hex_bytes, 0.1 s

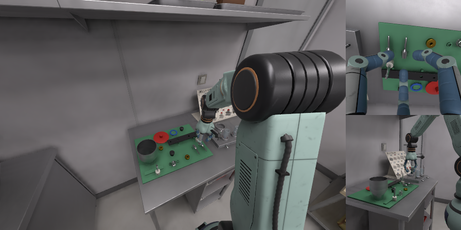R 173 522 455, 1 100 0, -100 1 3, 38, tips 0 -27 146, 23 14 146, -23 14 146. Base. Camera 665, 0 60 80, 100 0 0

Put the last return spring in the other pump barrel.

86B8EE8228087F178DBBE800800800800800800800800800800800800
